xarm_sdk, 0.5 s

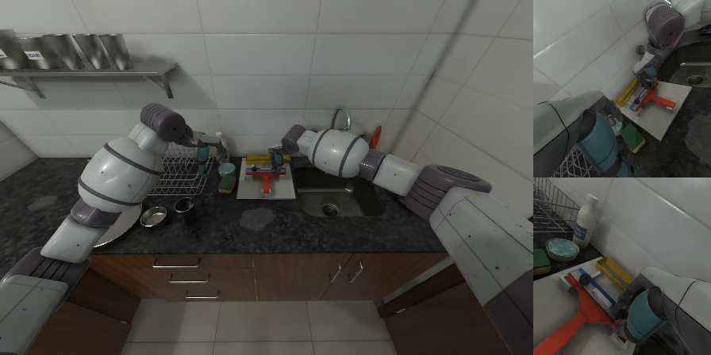R 889 -57 76, 0 0 -100, 96 29 0, 18, tips 21 38 153, 34 75 155, 9 77 154. L 727 206 215, 0 0 -100, -91 41 0, 86, tips 21 -5 153, 30 -111 155, 6 -112 154. Base. Head 0 42. Camera 180 0 645, 74 0 -67, 0 -100 0
right.set_servo_cartesian([888.8, -56.7, 76.4, -179.9, -0.3, 106.6])
right.set_gripper_position(126)
right.move_thumb(21.1, 38.2, 153.2)
right.move_index(33.9, 75.0, 154.6)
right.move_middle(8.6, 77.4, 154.3)
left.set_servo_cartesian([726.5, 206.3, 214.6, 179.9, 0.2, -114.1])
left.set_gripper_position(614)
left.move_thumb(20.9, -4.9, 153.1)
left.move_index(30.1, -111.0, 154.8)
left.move_middle(5.8, -111.5, 154.5)
base.move(0.0, 0.0, 0.0)
head.move(-0.1, 42.1)

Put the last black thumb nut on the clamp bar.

right.set_servo_cartesian([887.1, -55.7, 75.5, -179.9, 0.2, 60.6])
right.set_gripper_position(21)
right.move_thumb(21.4, 44.8, 151.7)
right.move_index(32.9, 70.7, 153.4)
right.move_middle(8.5, 73.5, 153.0)
left.set_servo_cartesian([726.5, 206.5, 214.3, 179.9, 0.2, -114.1])
left.set_gripper_position(617)
left.move_thumb(21.0, -4.5, 153.1)
left.move_index(30.0, -111.3, 154.8)
left.move_middle(5.9, -111.8, 154.5)
